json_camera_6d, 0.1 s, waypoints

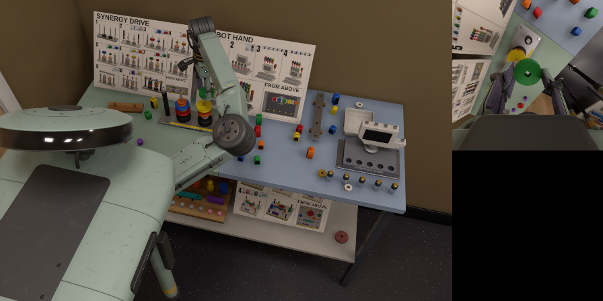R -70 -207 1391, 1 62 78, 30 75 -59, 50. Base. Camera 1175, 0 -61 -79
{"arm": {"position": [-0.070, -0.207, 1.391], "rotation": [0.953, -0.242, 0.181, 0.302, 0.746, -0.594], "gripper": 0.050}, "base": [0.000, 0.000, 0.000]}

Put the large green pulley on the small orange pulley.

{"arm": {"position": [-0.134, -0.224, 1.425], "rotation": [0.943, -0.264, 0.202, 0.332, 0.743, -0.581], "gripper": 0.041}, "base": [0.000, 0.000, 0.000]}
